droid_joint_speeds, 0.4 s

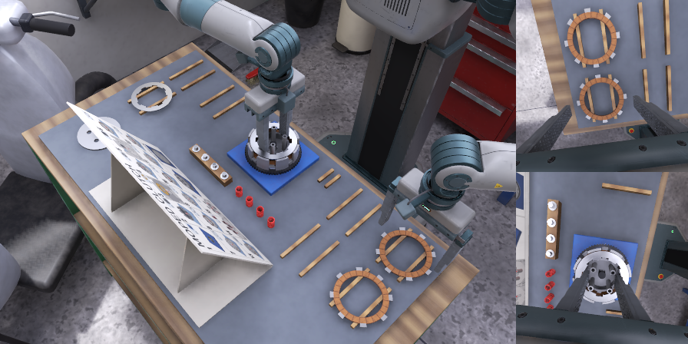R joints 81 14 -87 111 -98 94 7, 487 28 89, 0 0 -100, -100 0 0, 53. L joints 74 74 -81 125 82 -87 51, 457 401 74, 0 0 -100, 0 -100 0, 128. Torso joints 730. Camera 976 531 909, -39 -45 -81, -75 66 -1

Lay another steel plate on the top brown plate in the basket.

[-0.02, 0.00, -0.01, -0.01, -0.02, -0.01, -0.01, 0.56, 0.00, 0.00, 0.00, 0.00, 0.00, 0.00, 0.00, 0.00, 0.000]
